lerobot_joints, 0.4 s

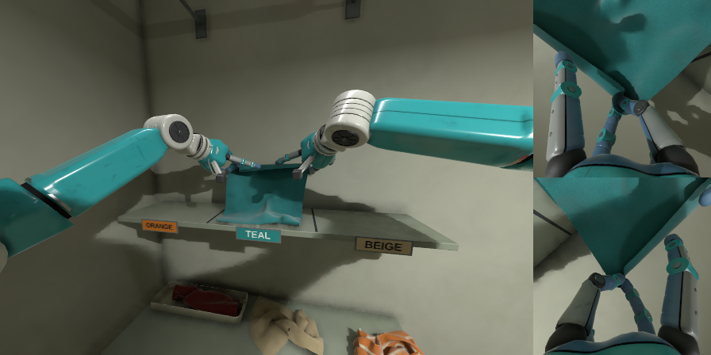R joints 68 36 -56 94 17 -65 66, 665 -106 1306, 92 14 -37, 37 5 93, 0, tips 0 -4 121, 75 0 122, 0 4 121, -75 0 122. L joints 53 16 -16 78 33 -53 1, 706 97 1294, 81 -46 -37, -32 18 -93, 0, tips 0 1 123, 83 0 119, 0 -5 127, -75 0 122. Torso joints 678. Base. Head 0 8. Camera 169 0 1333, 99 0 -14, 0 -100 0
{"right_j1.pos": 68.2, "right_j2.pos": 36.3, "right_j3.pos": -56.0, "right_j4.pos": 93.8, "right_j5.pos": 16.8, "right_j6.pos": -65.1, "right_j7.pos": 66.3, "right_grip.pos": 0, "right_thumb_x.pos": 0.0, "right_thumb_y.pos": -4.1, "right_thumb_z.pos": 121.0, "right_index_x.pos": 75.1, "right_index_y.pos": 0.0, "right_index_z.pos": 122.2, "right_middle_x.pos": 0.0, "right_middle_y.pos": 3.7, "right_middle_z.pos": 120.6, "right_ring_x.pos": -75.3, "right_ring_y.pos": 0.0, "right_ring_z.pos": 122.1, "left_j1.pos": 53.2, "left_j2.pos": 16.0, "left_j3.pos": -15.6, "left_j4.pos": 77.7, "left_j5.pos": 32.7, "left_j6.pos": -53.0, "left_j7.pos": 1.4, "left_grip.pos": 0, "left_thumb_x.pos": 0.0, "left_thumb_y.pos": 1.4, "left_thumb_z.pos": 123.2, "left_index_x.pos": 82.7, "left_index_y.pos": 0.0, "left_index_z.pos": 119.0, "left_middle_x.pos": 0.0, "left_middle_y.pos": -5.2, "left_middle_z.pos": 127.2, "left_ring_x.pos": -75.5, "left_ring_y.pos": 0.0, "left_ring_z.pos": 122.1, "t1.pos": 678.3, "forward.pos": 0.0, "left.pos": 0.0, "turn_left.pos": 0.0, "pan.pos": 0.0, "tilt.pos": 8.0}

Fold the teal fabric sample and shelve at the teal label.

{"right_j1.pos": 68.0, "right_j2.pos": 33.0, "right_j3.pos": -56.5, "right_j4.pos": 85.8, "right_j5.pos": 15.9, "right_j6.pos": -62.2, "right_j7.pos": 66.1, "right_grip.pos": 0, "right_thumb_x.pos": 0.0, "right_thumb_y.pos": 19.4, "right_thumb_z.pos": 101.1, "right_index_x.pos": 75.0, "right_index_y.pos": 0.0, "right_index_z.pos": 122.2, "right_middle_x.pos": 0.0, "right_middle_y.pos": -27.9, "right_middle_z.pos": 89.5, "right_ring_x.pos": -75.2, "right_ring_y.pos": 0.0, "right_ring_z.pos": 122.2, "left_j1.pos": 55.5, "left_j2.pos": 13.8, "left_j3.pos": -16.2, "left_j4.pos": 68.7, "left_j5.pos": 30.6, "left_j6.pos": -48.5, "left_j7.pos": 0.8, "left_grip.pos": 0, "left_thumb_x.pos": 0.0, "left_thumb_y.pos": -28.1, "left_thumb_z.pos": 97.3, "left_index_x.pos": 84.3, "left_index_y.pos": 0.0, "left_index_z.pos": 117.6, "left_middle_x.pos": 0.0, "left_middle_y.pos": 41.1, "left_middle_z.pos": 82.4, "left_ring_x.pos": -75.4, "left_ring_y.pos": 0.0, "left_ring_z.pos": 122.1, "t1.pos": 678.3, "forward.pos": 0.0, "left.pos": 0.0, "turn_left.pos": 0.0, "pan.pos": 0.0, "tilt.pos": 8.1}
